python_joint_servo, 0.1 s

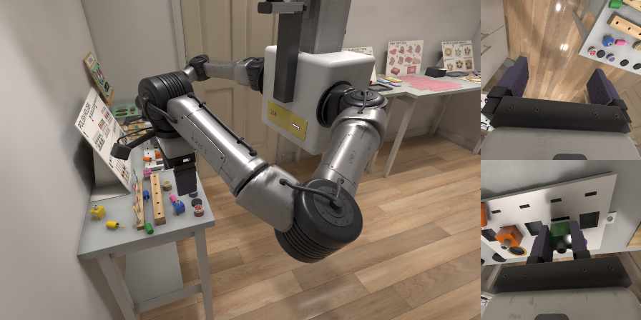R joints 74 77 -92 101 83 -74 -146, 446 -484 58, 0 0 -100, -14 -99 0, 29. L joints 81 35 -60 106 89 -115 69, 494 165 285, 0 0 -100, 0 -100 0, 94. Torso joints 380. Base. Camera 589 615 601, -40 -74 -53, -88 47 0
right.servo_j([1.290, 1.340, -1.598, 1.771, 1.444, -1.290, -2.548])
right.gripper.move(0.029)
left.servo_j([1.406, 0.616, -1.055, 1.858, 1.556, -2.010, 1.204])
left.gripper.move(0.094)
torso.move(0.380)
base.move(0.000, 0.000, 0.000)

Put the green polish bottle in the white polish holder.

right.servo_j([1.332, 1.336, -1.664, 1.766, 1.448, -1.263, -2.542])
right.gripper.move(0.023)
left.servo_j([1.407, 0.615, -1.055, 1.857, 1.556, -2.010, 1.204])
